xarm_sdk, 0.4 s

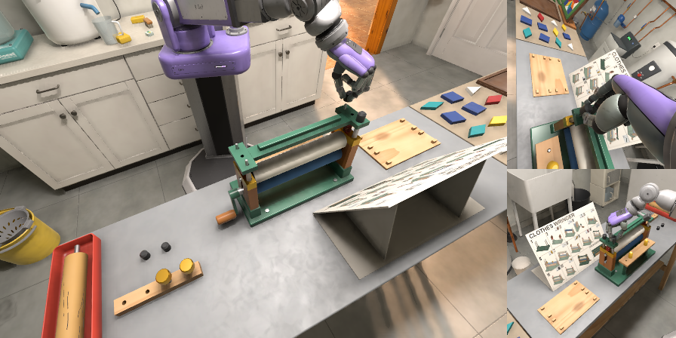R 495 462 263, 0 0 -100, 37 93 0, 7, tips 15 36 121, 24 63 123, 6 54 122, -8 29 64, -17 31 57. Base. Camera 991 240 586, -65 -4 -76, 2 100 -7
arm.set_servo_cartesian([495.2, 462.3, 263.4, 179.7, -0.1, 158.3])
arm.set_gripper_position(67)
arm.move_thumb(15.0, 36.2, 121.3)
arm.move_index(24.0, 63.2, 122.9)
arm.move_middle(6.4, 53.8, 122.3)
arm.move_ring(-7.7, 29.0, 64.1)
arm.move_little(-17.1, 31.2, 56.6)
base.move(0.0, 0.0, 0.0)

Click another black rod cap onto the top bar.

arm.set_servo_cartesian([497.7, 459.5, 262.6, 177.2, 0.0, 158.3])
arm.set_gripper_position(0)
arm.move_thumb(17.1, 50.3, 116.2)
arm.move_index(21.5, 49.5, 119.0)
arm.move_middle(6.5, 52.6, 121.8)
arm.move_ring(-7.9, 29.2, 63.1)
arm.move_little(-16.5, 31.2, 57.6)
